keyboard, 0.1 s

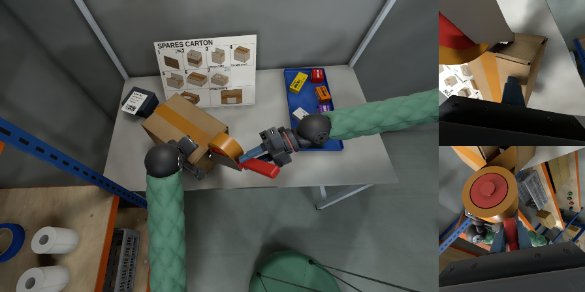R 42 583 231, -89 35 -29, 44 81 -38, 22. L -143 637 301, 7 84 54, -73 41 -54, 0. Base. Camera 845, -5 90 44, 100 6 0

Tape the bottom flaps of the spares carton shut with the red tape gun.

R> a3 r4 w2 k1 l1 x21
